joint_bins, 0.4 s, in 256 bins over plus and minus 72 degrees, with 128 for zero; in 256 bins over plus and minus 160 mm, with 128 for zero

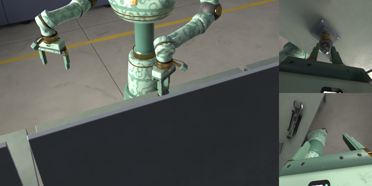R joints 8 1 5 91 42 -122 37, 379 -276 1091, 0 0 -100, 0 -100 0, 110. L joints 1 19 -27 92 49 -102 133, 313 211 1028, 0 0 -100, 97 -24 0, 36. Torso joints 708. Base. Camera 1418 590 1927, -72 -32 -62, -38 92 -4

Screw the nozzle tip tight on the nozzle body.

128 128 128 128 128 128 128 255 128 128 128 128 128 128 128 26 128 128 128 128
